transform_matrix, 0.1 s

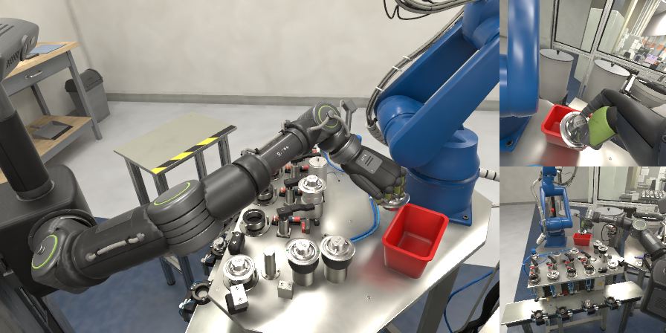R 671 -333 342, 44 3 -90, 18 -98 6, 15, tips 16 28 113, 18 68 113, 7 50 61, -12 47 56, -25 45 51. Camera 170 -698 808, 37 74 -56, 86 -50 -9
matrix: 0.880 0.178 0.440 0.671 0.185 -0.982 0.027 -0.333 0.437 0.058 -0.898 0.342; gripper: 0.015; thumb: 0.016 0.028 0.113; index: 0.018 0.068 0.113; middle: 0.007 0.050 0.061; ring: -0.012 0.047 0.056; little: -0.025 0.045 0.051

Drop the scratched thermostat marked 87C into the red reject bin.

matrix: 0.875 0.168 0.454 0.688 0.179 -0.984 0.020 -0.376 0.450 0.064 -0.891 0.330; gripper: 0.000; thumb: 0.019 0.045 0.108; index: 0.019 0.059 0.111; ring: -0.012 0.047 0.055
